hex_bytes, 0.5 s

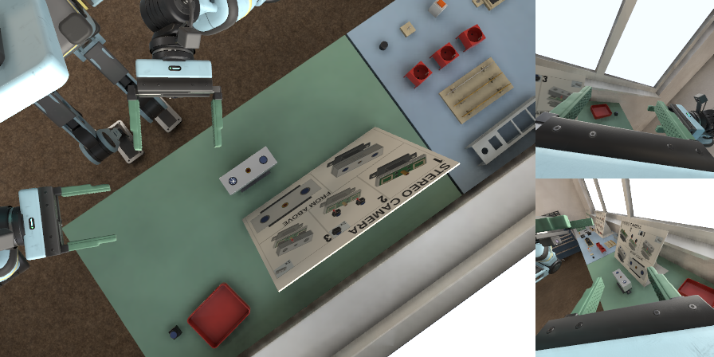R -279 665 -14, 94 32 15, 16 0 -99, 76. L -139 596 100, 6 7 -100, -96 -26 -8, 110. Base. Camera 992, 0 100 7, 100 0 0

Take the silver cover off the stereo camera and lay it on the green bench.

582743D4F9F45456B64F2800800800800800800000800800800
